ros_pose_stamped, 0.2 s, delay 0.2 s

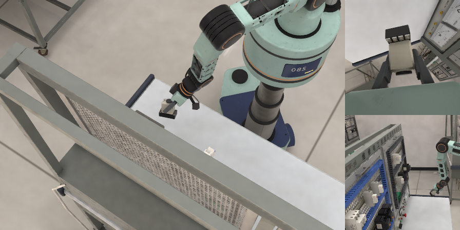R 139 -537 169, 5 -62 -78, 80 -44 41, 37. Camera 1014 -648 1782, -46 7 -88, 21 98 -3
pose: {position: {x: 0.1386, y: -0.5368, z: 0.1691}, orientation: {x: 0.840, y: 0.430, z: -0.126, w: 0.307}}
gripper: {position: 0.0372}

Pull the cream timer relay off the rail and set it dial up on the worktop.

pose: {position: {x: 0.1316, y: -0.5375, z: 0.0717}, orientation: {x: 0.768, y: 0.558, z: -0.195, w: 0.247}}
gripper: {position: 0.0000}
